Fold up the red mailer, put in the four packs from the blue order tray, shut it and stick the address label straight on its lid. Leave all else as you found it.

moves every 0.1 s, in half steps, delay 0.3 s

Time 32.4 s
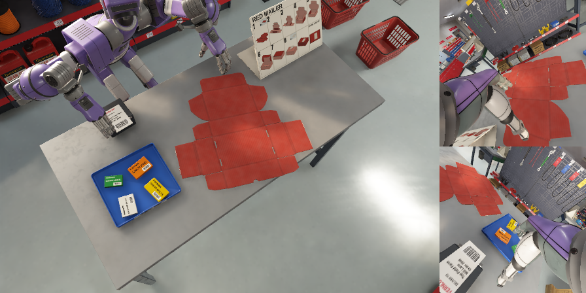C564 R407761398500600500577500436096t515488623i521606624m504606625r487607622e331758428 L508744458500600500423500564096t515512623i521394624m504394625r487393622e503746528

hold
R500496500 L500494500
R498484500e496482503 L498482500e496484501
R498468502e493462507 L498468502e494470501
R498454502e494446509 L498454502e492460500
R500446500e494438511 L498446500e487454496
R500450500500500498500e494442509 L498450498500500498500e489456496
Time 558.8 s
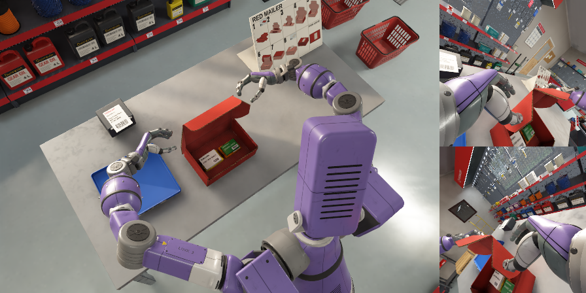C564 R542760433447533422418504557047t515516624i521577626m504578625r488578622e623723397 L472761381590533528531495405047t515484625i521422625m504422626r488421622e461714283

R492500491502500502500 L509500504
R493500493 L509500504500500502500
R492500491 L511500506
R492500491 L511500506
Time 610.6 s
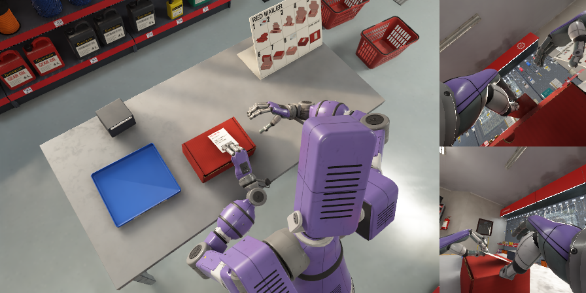C564 R554775410421543456444421524078t515500624i521593625m504593625r488594622e651738386 L528781386450542576512590458000t516461624i522449626m504450625r487453622e505788281

L502512498
L500510498
L500506498
hold
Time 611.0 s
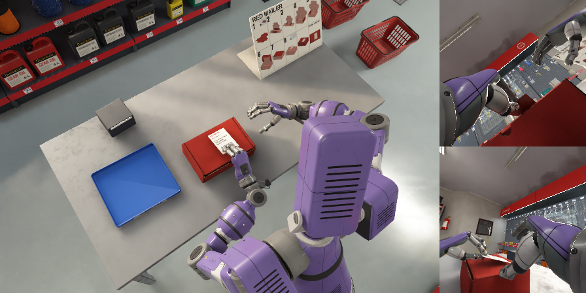C564 R554775410421543456444421524078t515500624i521593625m504593625r488594622e651738386 L528783385450542576512590458000t516461624i522449626m504450625r487453621e506788280

L502502500
hold
L500500500
Lr501500500
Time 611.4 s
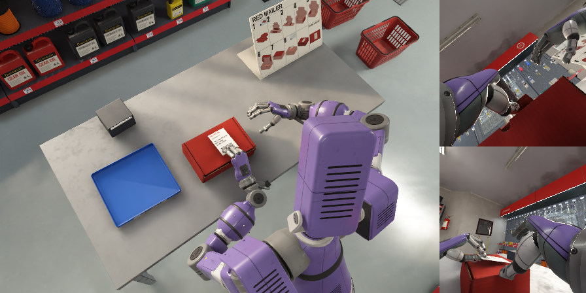C564 R554775410421543456444421524078t515500624i521593625m504593625r488594622e651738386 L528784385450542576512590458000t516461624i522449626m504450625r487453621e506788280

R496500501502498498500t500507500i500494500m500494500r500495500
R492498502507496493500t500513500i500488500m500488500r500489500
R487498505511494485500t500513500i500488500m500488500r500488500
R479496506516494480500t500512500i500488500m500488500r500488500
R473494505520492478500t500510500i500488500m500488500r500488500
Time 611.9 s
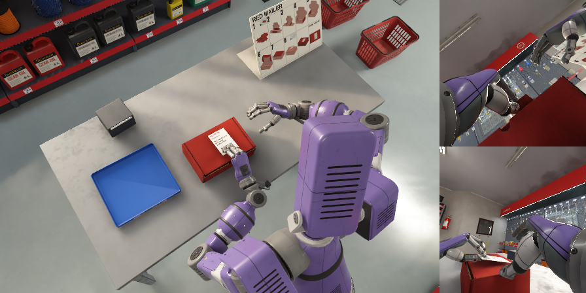C564 R554775410422544456443421523071t515504624i521590625m504590625r488591622e651738386 L528784385450542576512590458000t516461624i522449626m504450625r488453622e506788280

R470494504520490476500t500509500i500488500m500488500r500488500
R470494502520490476500t500509500i500489500m500489500r500489500
R470494502520490476500t500509500i500495500m500495500r500495500
R467494500522490475500t500499500i500499500m500499500r500496500
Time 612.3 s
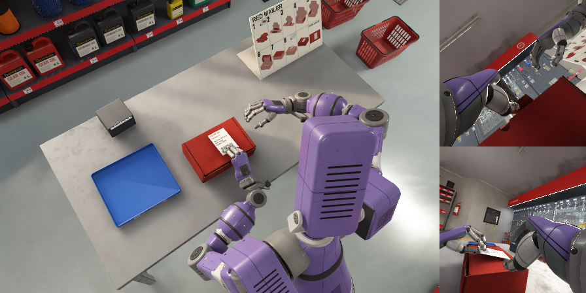C564 R550774411432560458431428510039t515519624i521573625m504573625r488575622e649734388 L528784385450542576512590458000t516461624i522449626m504450625r488453622e506788280

R465496499522490475500t500503499i500496499m500498499
R465496497520490476500t500501500i500498500m500498500 Lt501490496
R464496495520490476500i500499500m500499500
R462496493522490475500t500508499i500497499m500499500
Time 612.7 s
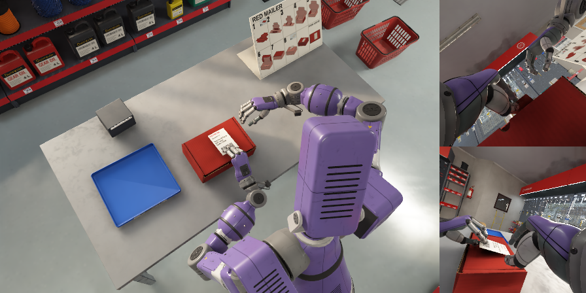C564 R543774411447577464419441494026t515525624i521566625m504567625r488566622e644729391 L528784385450542576512590458000t515461624i522449626m504450625r488453622e506788280

R460498494522492475500t500501500i500501500m500500501
R458500492520492478500t500502500i500499500m500499500
R455504489520490478500t500498501i500502501m500501500
R452506485520490476500m500501500
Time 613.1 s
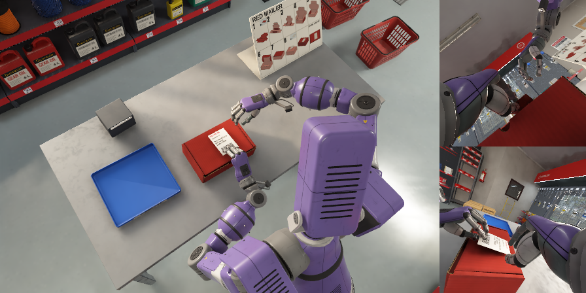C564 R536774410464589473411458481018t515531624i521563625m504565625r488565622e636722395 L528784385450542576512590458000t516461624i522449626m504450625r488453622e506788280

R452508485518492478500m500501500
R454510483518492478500
R456514482520490478500
R456518482518492480500
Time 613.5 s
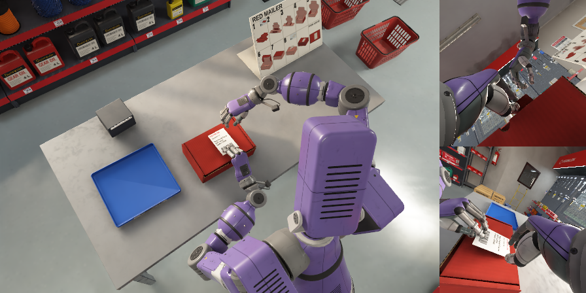C564 R528775408481597484407477470020t515529624i521564625m504565625r488565622e624714397 L528784385450542576512590458000t516461624i522449626m504450625r488453622e506788280

R462526483515494483500
R471528487512494487500
R482526493
R493520495
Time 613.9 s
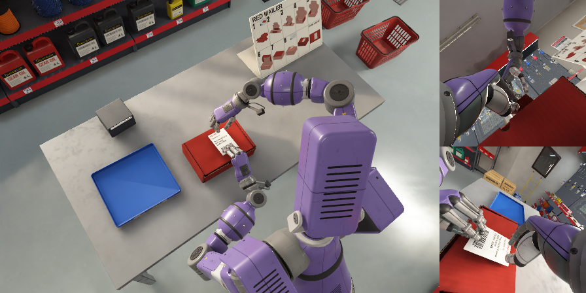C564 R519779405496600496407495463021t515529625i521564625m504565625r488565622e609707397 L528784385450542576512590458000t516461624i522449626m504450625r488453622e506788280

hold
hold
hold
R498500500
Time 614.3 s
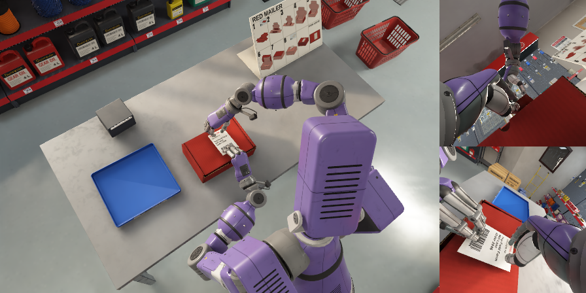C564 R516784404500600500408500461021t515529625i521564625m504565625r488565622e602708396 L528784385450542576512590458000t516461624i522449626m504450625r488453622e506788280

R498502500 Lm500501499r499500500
R500504498
R502506498
R502506500
R500506502
